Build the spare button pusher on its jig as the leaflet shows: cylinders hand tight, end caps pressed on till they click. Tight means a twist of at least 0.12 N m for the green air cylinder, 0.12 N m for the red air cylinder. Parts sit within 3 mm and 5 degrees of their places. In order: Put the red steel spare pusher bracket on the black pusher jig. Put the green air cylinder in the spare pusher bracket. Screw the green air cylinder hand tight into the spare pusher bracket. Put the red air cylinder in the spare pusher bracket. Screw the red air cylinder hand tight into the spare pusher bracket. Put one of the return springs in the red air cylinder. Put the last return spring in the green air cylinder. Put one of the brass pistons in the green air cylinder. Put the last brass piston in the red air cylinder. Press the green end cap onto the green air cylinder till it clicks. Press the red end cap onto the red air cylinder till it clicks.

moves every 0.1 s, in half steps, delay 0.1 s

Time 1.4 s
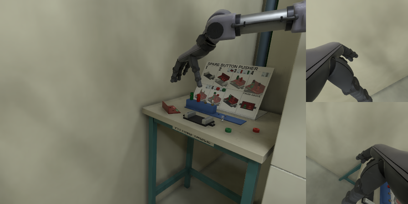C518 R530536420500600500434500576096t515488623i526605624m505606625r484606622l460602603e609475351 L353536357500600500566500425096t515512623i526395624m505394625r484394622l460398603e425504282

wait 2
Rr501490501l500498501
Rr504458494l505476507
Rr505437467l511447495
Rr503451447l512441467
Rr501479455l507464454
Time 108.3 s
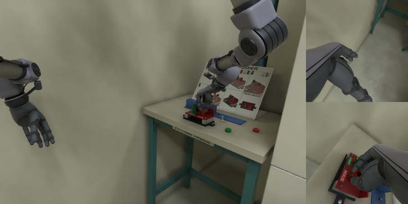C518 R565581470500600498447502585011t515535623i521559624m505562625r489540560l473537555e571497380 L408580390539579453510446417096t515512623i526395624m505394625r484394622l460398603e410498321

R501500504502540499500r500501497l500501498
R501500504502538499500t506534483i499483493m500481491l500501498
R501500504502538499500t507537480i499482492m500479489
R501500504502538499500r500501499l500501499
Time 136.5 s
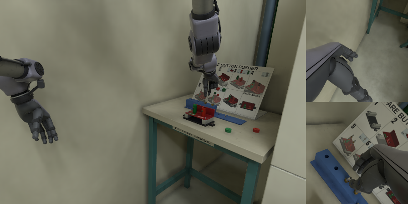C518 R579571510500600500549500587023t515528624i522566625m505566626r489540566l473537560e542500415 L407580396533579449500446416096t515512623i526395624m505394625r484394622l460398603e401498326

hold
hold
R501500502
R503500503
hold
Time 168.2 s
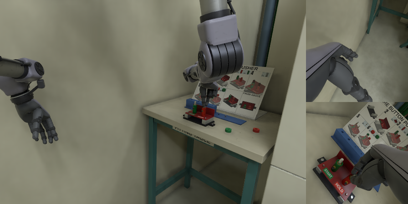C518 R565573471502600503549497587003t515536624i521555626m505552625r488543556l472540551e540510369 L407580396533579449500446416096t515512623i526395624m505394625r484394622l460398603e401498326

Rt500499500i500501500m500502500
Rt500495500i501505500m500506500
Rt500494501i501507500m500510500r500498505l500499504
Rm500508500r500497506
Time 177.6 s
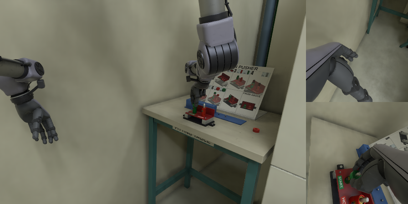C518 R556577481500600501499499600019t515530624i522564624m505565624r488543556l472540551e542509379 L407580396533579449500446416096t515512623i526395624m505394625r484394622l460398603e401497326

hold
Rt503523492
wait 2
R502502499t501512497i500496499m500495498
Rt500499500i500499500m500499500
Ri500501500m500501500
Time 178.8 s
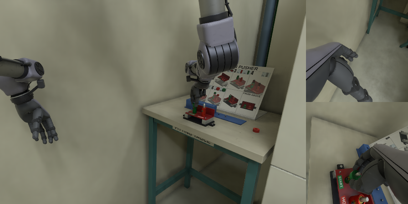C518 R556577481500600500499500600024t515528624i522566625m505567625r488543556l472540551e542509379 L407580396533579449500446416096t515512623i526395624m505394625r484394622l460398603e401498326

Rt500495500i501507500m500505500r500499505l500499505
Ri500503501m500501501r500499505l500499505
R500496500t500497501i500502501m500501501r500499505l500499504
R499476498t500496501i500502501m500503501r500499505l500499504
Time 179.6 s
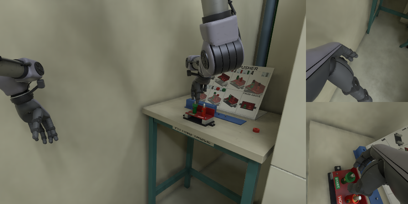C518 R558569480500600500504500600043t515518625i523576626m505576625r489540566l473538559e545509376 L407580396533579449500446416096t515512623i526395624m505394625r484394622l460398603e401498326

R586514454500552500500
R594526450500554500500
R594526453500554500500
R594528453500554500500
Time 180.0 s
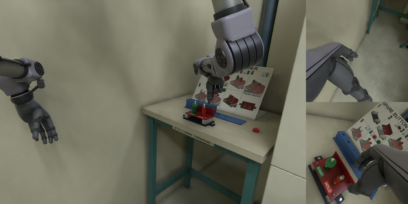C518 R574569471500600500539500592043t515518625i523576625m505576625r489540566l473538559e552506369 L407580396533579449500446416096t515512623i526395624m505394625r484394622l460398603e401498326

R592530451500554500500
R590528448499554498500
R591528447499556498500
R591528450500554497500
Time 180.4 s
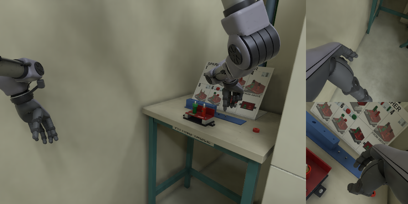C518 R593575460499600500571500571043t515518625i523576625m505576625r489540566l473538559e559503366 L407580396533579449500446416096t515512623i526395624m505394625r484394622l460398603e401498326

R590530451500554500500
R590528451500554500500
R582528455500550500500
R560532466499540498500
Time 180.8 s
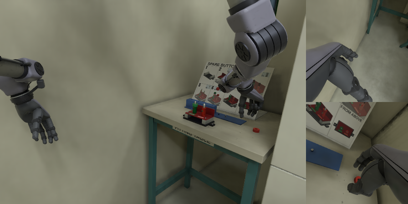C518 R612581450499600501592501539043t515518625i523576625m505576625r489540566l473538559e564500369 L407580396533579449500446416096t515512623i526395624m505394625r484394622l460398603e401498326

R530536483499526498500
R509526495
hold
hold
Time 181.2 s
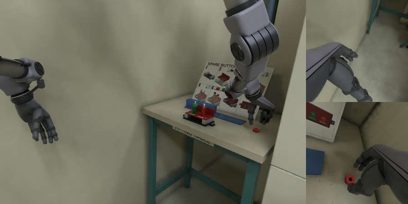C518 R620587445499600500598501519043t515518625i523576625m505576625r489540566l473538559e563501375 L407580396533579449500446416096t515512623i526395624m505394625r484394622l460398603e401498326

hold
hold
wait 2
R499500498
hold
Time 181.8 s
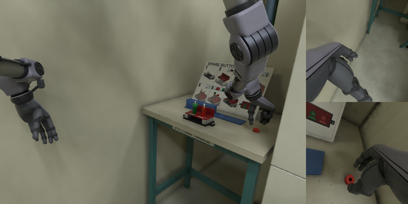C518 R620587445500600500598500520043t515518625i523576625m505576625r489540566l473538559e563501375 L407580396533579449500446416096t515512623i526395624m505394625r484394622l460398603e401498326

R499500498500502500500
hold
hold
R503520500
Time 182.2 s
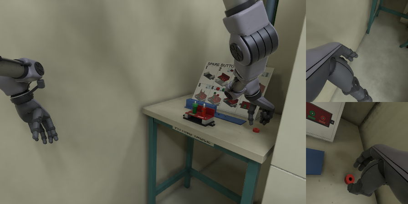C518 R620587445500600500598500519043t515518625i523576625m505576625r489540566l473538559e563501375 L407580396533579449500446416096t515512623i526395624m505394625r484394622l460398603e401498326

R503538500
R499542498
R497532500
R499518498
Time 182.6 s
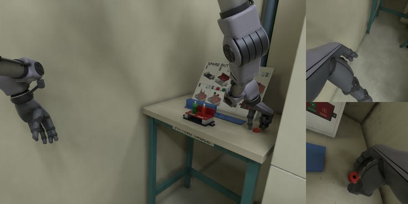C518 R620593445500600500598500519043t515518625i523576625m505576625r489540566l473538559e560503379 L407580396533579449500446416096t515512623i526395624m505394625r484394622l460398603e401498326

hold
R500500500
Rt500503500i500498500m500498500
Rt500507500i499495500m500495500
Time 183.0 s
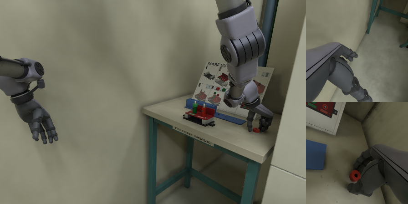C518 R620595445500600500598500519043t515518625i523576625m505576625r489540566l473538559e559503381 L407580396533579449500446416096t515512623i526395624m505394625r484394622l460398603e401498326

Rt500510500i499491500m500491500
Rt500506500i499490500m500490500
Rt500505500i499494500m500495500
Rt500501500i500499500m500499500
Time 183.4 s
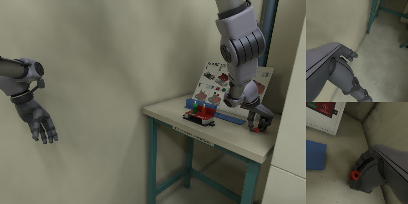C518 R620595445500600500598500519025t515527625i522566626m505566626r489540566l473538559e559503381 L407580396533579449500446416096t515512623i526395624m505394625r484394622l460398603e401498326

Rt501513496i500495498m500495497r500500499l500500499
Rt502524491i499489496m500489495r500500497l500500497
Rt502526490i499487496m500487495
Rt502524491m500487495r500500497l500500498
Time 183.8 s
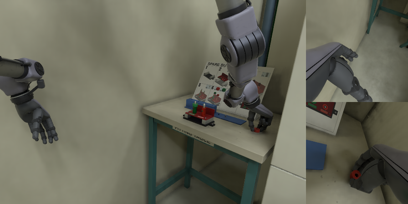C518 R620595445500600500598500519020t515531624i522564625m505566625r489540564l473538557e559503381 L407580396533579449500446416096t515512623i526395624m505394625r484394622l460398603e401498326

Rt501516495i499491497m500490496r500500497l500500498
Rt502515496i499492498l500500498
Rt502514496m500491497r500500497l500500498
R500498500t502513496i500494498m500492497l500501498
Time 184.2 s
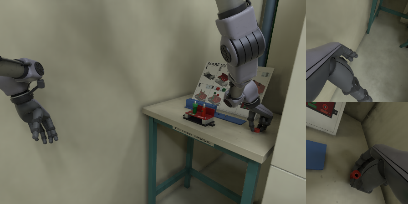C518 R620595445500600500598500519020t515530624i522564625m505566625r489540561l473538555e559503381 L407580396533579449500446416096t515512623i526395624m505394625r484394622l460398603e401498326

R500482500500502500500t501513496r500501497l500501498
R496464501500504500500t501512497m500493498l500501498
R475452511500508500500r500501498l500501498
R448448522500512500500t501516495i499493498m500492497r500501498
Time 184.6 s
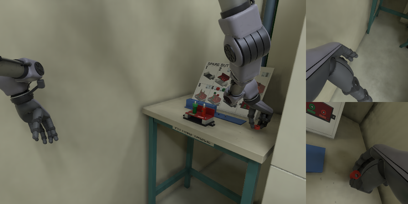C518 R620590445500600500599500517021t515529624i522564625m505565625r488541557l473539552e560503378 L407580396533579449500446416096t515512623i526395624m505394625r484394622l460398603e401498326

R427452535498514501500t502518494i499492498m500491496r500501499l500501499
R416454539498514501500t502520494i499491498m500490496r500501499
R408460543500516500500t502519494
R407464544500516500500r500501500
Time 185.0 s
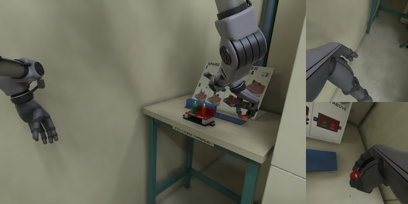C518 R605580452500600500600500507020t515530624i522564625m505565625r488542556l472540551e556504376 L407580396533579449500446416096t515512623i526395624m505394625r484394622l460398603e401498326

R406464547498516501500t502517494i499492497
R408462549498514501500t501516495m500491497
R408460549500514500500t501515495i500493498m500492497
R409462547500516500500t501516495
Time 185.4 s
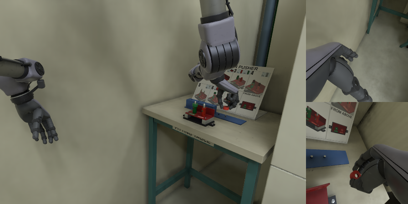C518 R586572461500600500600500496020t515530624i522564625m505565625r488543556l472540551e544509382 L407580396533579449500446416096t515512623i526395624m505394625r484394622l460398603e401498326

R411462546500516500500t502517495m500491497
R419468544498514501500
R442492530498510501500
R466516518500506500500t501513496i500494498m500492497
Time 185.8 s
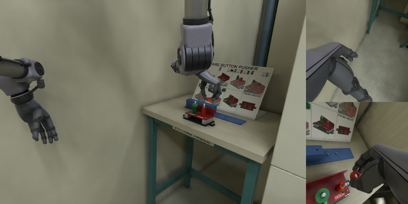C518 R568565471500600500599500486020t515530624i522564625m505566625r488543556l472540551e530510392 L407580396533579449500446416096t515512623i526395624m505394625r484394622l460398603e401498326

R485520504t501510498i500495499m500493498
hold
hold
Rt501510497i500496499m500494498
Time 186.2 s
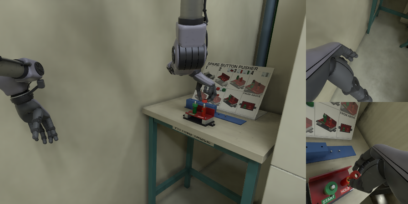C518 R566568472500600500599500484021t515529624i522564625m505565625r488543556l472540551e526510396 L407580396533579449500446416096t515512623i526395624m505394625r484394622l460398603e401498326

R500502500t501509498i500497499m500495498
R500508500t501508498m500496498
R500514500t501507498
R500518500i500497499
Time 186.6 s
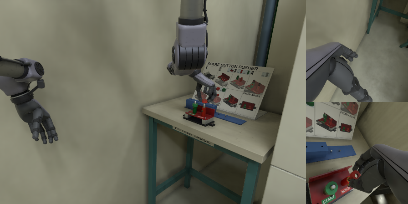C518 R566569472500600500599500484021t515529624i522564625m505566625r488543556l472540551e526510396 L407580396533579449500446416096t515512623i526395624m505394625r484394622l460398603e401498326

R500518500t501509498m500495498
R500512500t501511497i500496499m500494498
R500506500t501513497i500495499
R500504500
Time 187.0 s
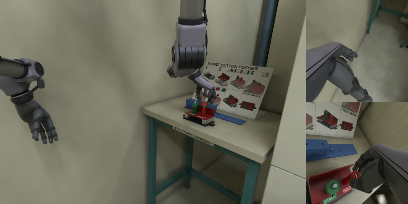C518 R566572472500600500599500484021t515529624i522564625m505565625r488543556l472540551e526510396 L407580396533579449500446416096t515512623i526395624m505394625r484394622l460398603e401498326

R499504498
R500504497t501511497
R502504499
R503504500t500509498i500496499
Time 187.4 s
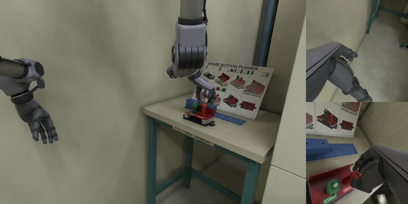C518 R566573472500600500599500484021t515530624i522564625m505566625r488543556l472540551e526510396 L407580396533579449500446416096t515512623i526395624m505394625r484394622l460398603e401498326

R503504503m500494498
R501504502t500508498
R500504500m500495498
R499504498i500497499
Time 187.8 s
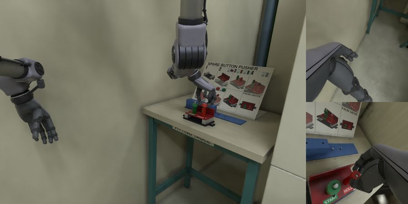C518 R566574472500600500599500484021t515529624i522564625m505566625r488543556l472540551e526509397 L407580396533579449500446416096t515512623i526395624m505394625r484394622l460398603e401498326

R499504498t501508498
R500504500
R500504500
Rt501509497
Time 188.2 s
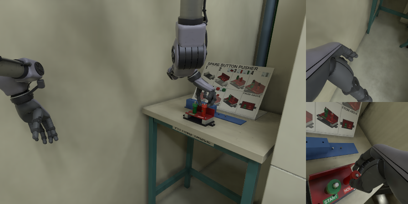C518 R566574472500600500599500484021t515529624i522564625m505565625r488543556l472540551e526510397 L407580396533579449500446416096t515512623i526395624m505394625r484394622l460398603e401498326

hold
Ri500496499
Rt501512497i500495499m500493498
Rt501514496i500493498m500492497
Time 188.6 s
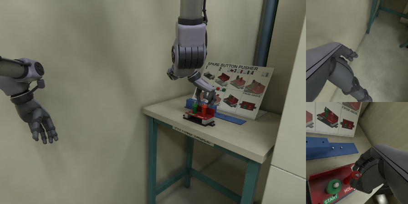C518 R566575472500600500599500484021t515529624i522564625m505566625r488543556l472540551e526509397 L407580396533579449500446416096t515512623i526395624m505394625r484394622l460398603e401498326

R500506500
R498512501t501514496
R498514501m500492497
R500514500
R500512500
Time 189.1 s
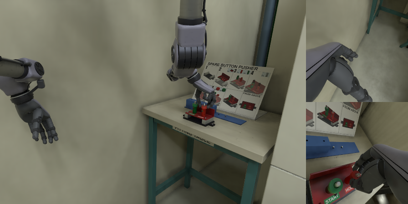C518 R566577472500600500599500484020t515530624i522564625m505565625r488543556l472540551e526509397 L407580396533579449500446416096t515512623i526395624m505394625r484394622l460398603e401498326

R499514498t501516495m500492497
Rt502519494i499493498m500491497
R499510498t502522493i499491497m500489496
Rt503524492i499490497m500488496
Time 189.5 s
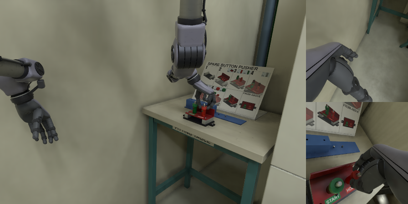C518 R566578472501600500599500484019t514529624i522562624m505565624r488543556l472540551e525509398 L407580396533579449500446416096t515512623i526395624m505394625r484394622l460398603e401497326

hold
R500510497i499491498
Rm500489496
Rt503523493i499492498
Rt503521494i500493498m500490497
R499500498t502515496i500495498m500493498
R499502498t501505499i500498500m500498500
R500506497t500499500i500499500m500500499
R499504498i500500499
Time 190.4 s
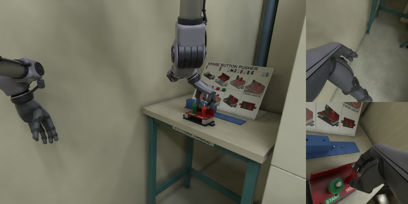C518 R566577472500600500599500484020t515529624i522563625m505565625r488543556l472540551e526509398 L407580396533579449500446416096t515512623i526395624m505394625r484394622l460398603e401498326

R499500498i500501500m500501500
R499498498t500500499
R499496498t500497499i500503500m500503500
Rt500493500i501508500m500507500r500499503l500499502
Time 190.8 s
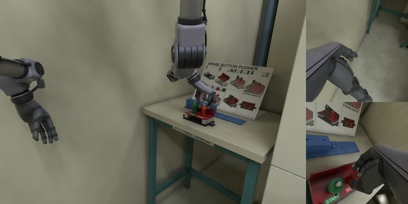C518 R566577472500600500599500484024t515527624i522565625m505567625r488543556l472540551e526509398 L407580396533579449500446416096t515512623i526395624m505394625r484394622l460398603e401498326

Ri501509500m500507500r500499505l500499504
R500500500t500497501i501505501m500504501r500499505l500499504
Ri500501500m500500501r500499505l500499505
R500496500r500499504l500499504
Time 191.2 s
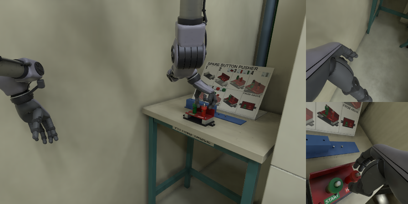C518 R566577472500600500599500484038t515521624i523573626m505574625r488542561l473539555e525509397 L407580396533579449500446416096t515512623i526395624m505394625r484394622l460398603e401498326

R500478500r500498504l500499504
R499458498t500499500i500501500m500501500
R496434493t500495500i500505500m500505500
R493416480t500492500i501508500m500508500
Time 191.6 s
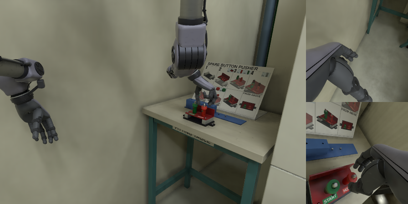C518 R565571471500600500599500484038t515520625i523573625m505573625r489540566l473538560e526510396 L407580396533579449500446416096t515512623i526395624m505394625r484394622l460398603e401498326

R488416461t500490500i501510500m500510500
R484424443t500489500i501511500m500510500
R482436434t500489500i501510500m500510500
R482440432
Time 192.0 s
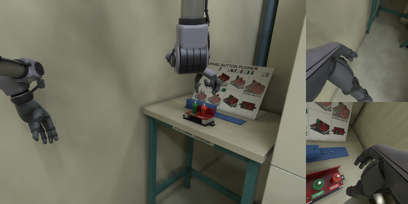C518 R563554463500600501599500484063t515508625i524586625m505585626r489540566l473538560e525511387 L407580396533579449500446416096t515512623i526395624m505394625r484394622l460398603e401498326

R487456443
R489470459i500501500
R494484477
hold
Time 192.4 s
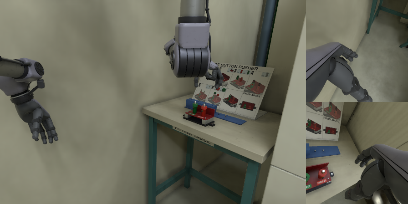C518 R560546452500600501599500484073t515503625i524590625m505590626r489540566l473538560e523512377 L407580396533579449500446416096t515512623i526395624m505394625r484394622l460398603e401498326

hold
hold
hold
hold
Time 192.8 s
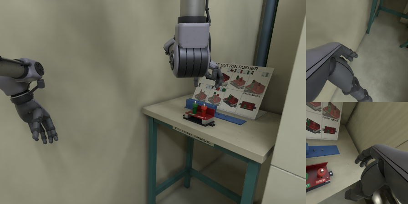C518 R560545452500600500599500484073t514503625i524590625m505590626r489540566l473538560e523512376 L407580396533579449500446416096t515512623i526395624m505394625r484394622l460398603e401498326

hold
hold
hold
hold
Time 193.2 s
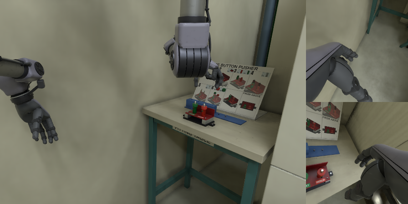C518 R560545452500600500599500484073t514503625i524590625m505590626r489540566l473538560e523512376 L407580396533579449500446416096t515512623i526395624m505394625r484394622l460398603e401498326

done
